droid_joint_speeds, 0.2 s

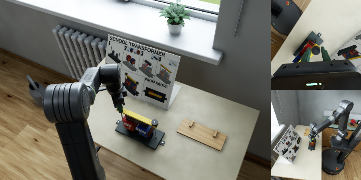R joints -37 30 88 0 62 -105, 471 229 166, 0 0 -100, 62 78 0, 36. Torso joints 405. Base. Camera 11 -308 1110, 47 43 -77, 58 -81 -10

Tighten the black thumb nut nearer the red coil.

[-0.02, -0.01, 0.01, -0.04, -0.02, -1.95, 0.67, 0.000, 0.000, 0.000, 0.00]
